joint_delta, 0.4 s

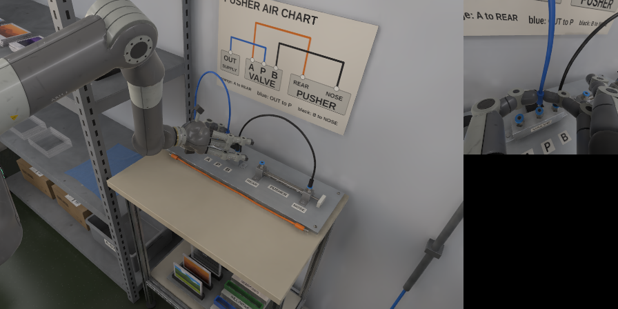R joints 0 67 22 104 47 -86 92, 785 126 109, 96 -13 -25, -14 -99 -1, 6, tips 0 -17 156, 30 94 177, 0 13 159, -30 95 177. Torso joints 879. Camera 207 -579 752, 50 60 -63, 79 -61 5

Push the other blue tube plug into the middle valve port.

R499517496489495496505494t500513494m500477485r500500500
